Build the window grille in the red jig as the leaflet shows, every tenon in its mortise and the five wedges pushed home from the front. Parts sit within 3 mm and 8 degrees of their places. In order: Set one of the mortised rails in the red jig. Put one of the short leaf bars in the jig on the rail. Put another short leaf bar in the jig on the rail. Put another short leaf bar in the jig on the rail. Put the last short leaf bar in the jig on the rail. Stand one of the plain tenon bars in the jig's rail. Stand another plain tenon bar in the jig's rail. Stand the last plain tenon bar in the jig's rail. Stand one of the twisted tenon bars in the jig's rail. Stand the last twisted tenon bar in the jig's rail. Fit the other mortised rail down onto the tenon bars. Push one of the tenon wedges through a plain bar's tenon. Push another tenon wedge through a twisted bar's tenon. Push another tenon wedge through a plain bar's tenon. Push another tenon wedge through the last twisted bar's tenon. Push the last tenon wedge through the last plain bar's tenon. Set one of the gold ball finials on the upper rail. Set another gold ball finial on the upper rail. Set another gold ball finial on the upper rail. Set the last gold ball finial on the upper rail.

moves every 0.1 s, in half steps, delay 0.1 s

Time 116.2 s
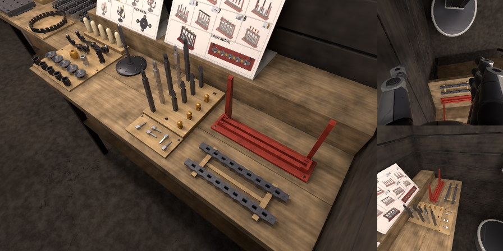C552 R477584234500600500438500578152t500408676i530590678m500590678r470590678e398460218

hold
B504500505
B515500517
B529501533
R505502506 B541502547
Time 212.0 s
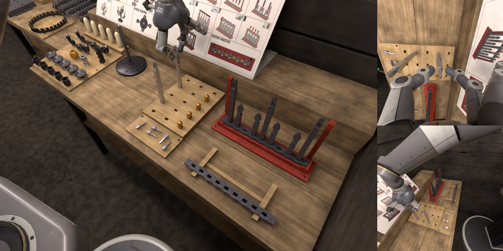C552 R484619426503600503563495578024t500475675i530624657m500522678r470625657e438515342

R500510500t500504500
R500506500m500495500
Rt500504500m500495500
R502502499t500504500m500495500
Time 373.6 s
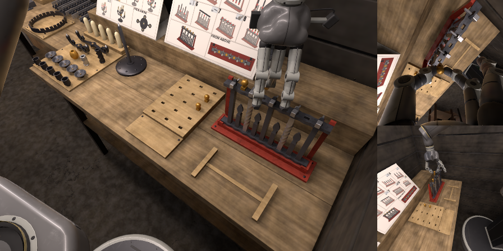C552 R546598362498600496485496401013t500481675i530594676m500517677r470595676e457507329

R498514501
R497506500
hold
hold
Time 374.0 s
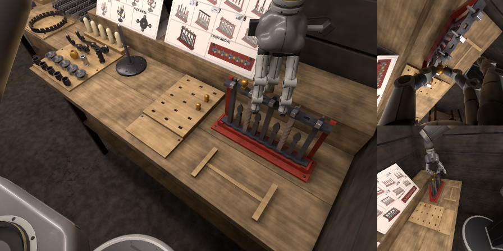C552 R545601362499600496485496401013t500481675i530594676m500517677r470595676e457508329

hold
R500500500
R499504498500498500500
R497508500500496500500
R497510500500496500500
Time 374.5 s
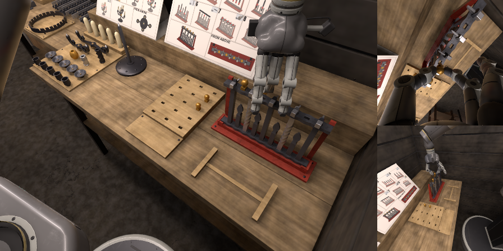C552 R545602362499600496485496401013t500481675i530594676m500517677r470595676e457508329

R499510498
R499510498500498500500
R499510498
R499510498
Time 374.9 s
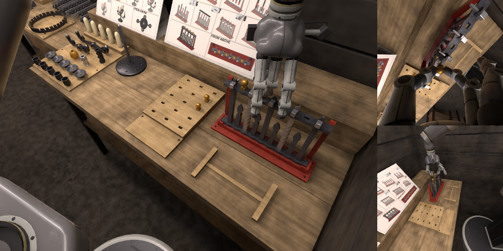C552 R545604362499600496488496401013t500481675i530594676m500517677r470595676e457508330

R500510500
R500510500
R502510499
R499510498
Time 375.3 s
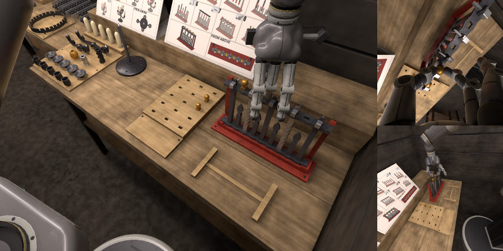C552 R545606362499600496488496401013t500481675i530594676m500517677r470595676e457509330

R500510500
R500510500
R500508500
R500500500
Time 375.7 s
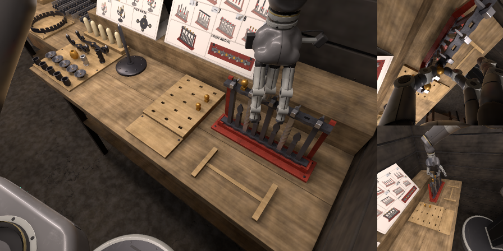C552 R545608362499600496488496401013t500481675i530594676m500517677r470595676e458509331

R500498500
hold
hold
hold
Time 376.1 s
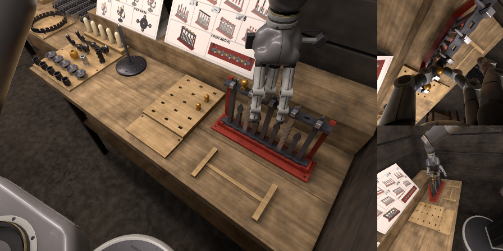C552 R545608362499600496488496401013t500481675i530594676m500517677r470595676e458509331

R500500500
Rt500507497m500489496
Rt500502499m500497499
R500498500t500499500m500501500
R500496500t500498500m500502500
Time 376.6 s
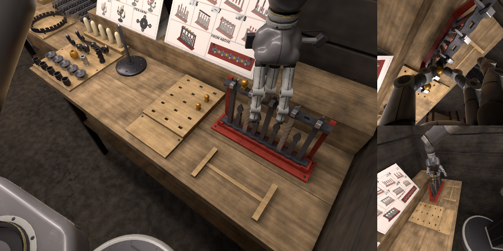C552 R545608362499600496488496401014t500480675i530594676m500517677r470595676e458509331

R500492500t500496500m500503500
R500482500t500495500i500504498m500504500r500504498
R498470501t500494500i500517491m500505500r500516492
R495456504t500496500i500520489r500517491
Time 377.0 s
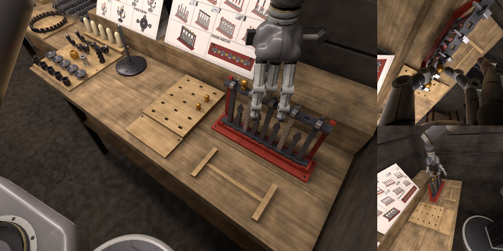C552 R545605362499600496488496401022t500476676i530596675m500521678r470596675e457509330

R486450511i500517490r500516490
R464464528i500514490r500513491
R443482544498502501500i500511491r500512490
R425494557i500509493r500510492
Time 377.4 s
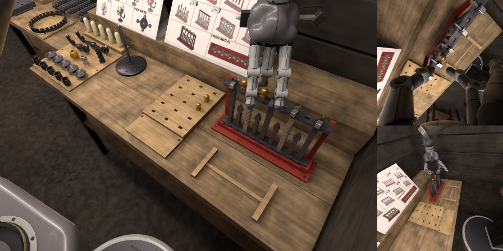C552 R539597366499600496488496401028t500473676i530617663m500525678r470617664e453505329

R419498562
R418502561
R420508559500502500500r500501499
R422524560
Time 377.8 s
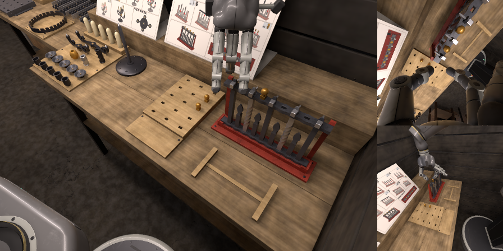C552 R522597379499600496486496401028t500473676i530625657m500525678r470625657e442503331

R427542556
R441564545500502500500
R454582535
R465592524
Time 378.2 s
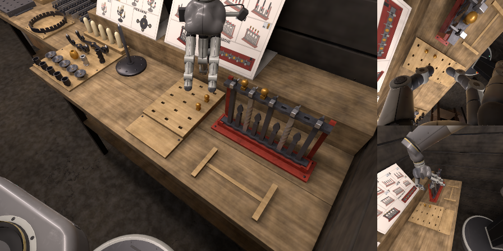C552 R507608391499600495485495401028t500473676i530624657m500525678r470625657e434506336

R473594518
R483590513
R490586510
R496584505500502500500
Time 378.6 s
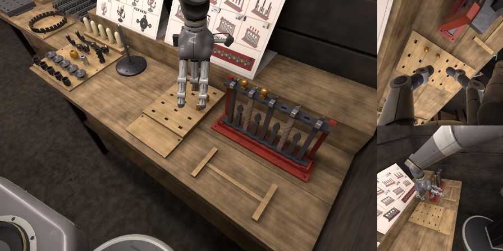C552 R501628394499600495485495401028t500473676i530624657m500525678r470625657e432515343

R498576501
R500560500
R502540499
R502522499
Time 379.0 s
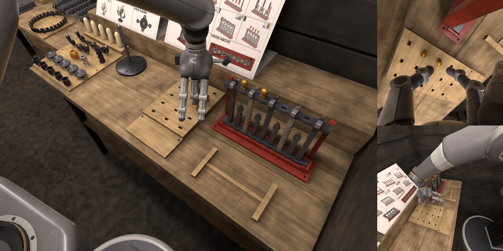C552 R501643395499600495484495401028t500473676i530624657m500525678r470625657e434524348

R500512497
hold
R500500500
hold
hold
